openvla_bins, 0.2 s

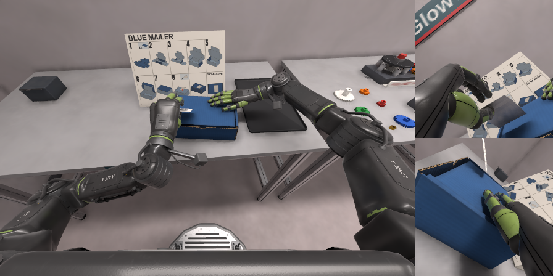R 100 -106 666, -37 55 75, -93 -26 -26, 30, tips 56 104 74, 27 144 96, 4 154 101, -18 144 96, -40 122 85. L -90 -94 477, 5 -35 93, -3 93 35, 14, tips 15 -32 124, 24 -60 125, 6 -60 125, -10 -40 66, -21 -39 59. Base. Head 0 52. Camera 1312, 0 -61 -79

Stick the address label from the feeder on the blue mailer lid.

128 128 128 128 128 128 72 128 128 128 128 128 128 128 128 128 128 128 128 128 128 128 114 127 126 125 128 128 36 128 128 128 128 128 128 128 128 128 128 128 128 128 128 128 128 128 128 128 128
